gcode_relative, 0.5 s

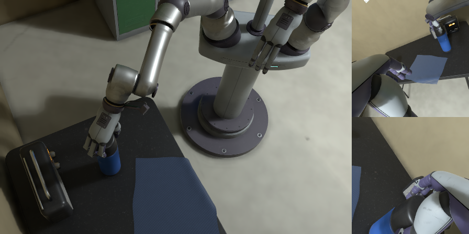R 655 -522 976, 0 -1 -100, 89 -45 1, 64, tips 17 12 137, 26 89 138, 5 96 138, -15 91 134. L 385 -72 1194, 0 0 -100, -88 47 0, 106, tips 17 12 136, 28 -115 137, 5 -116 138, -18 -116 134. Camera 1124 -341 2137, -45 2 -89, -9 99 7

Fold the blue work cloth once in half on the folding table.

T1 G91 G1 X-0.7 Y-0.4 Z6.8 A0.0 B0.0 C0.0 S44.8
T1 M100 (thumb) 1.6 26.1 -9.8
T1 M100 (index) -1.1 -17.7 -5.3
T1 M100 (middle) 0.0 -10.6 -2.9
T1 M100 (ring) 1.1 -5.7 -1.1
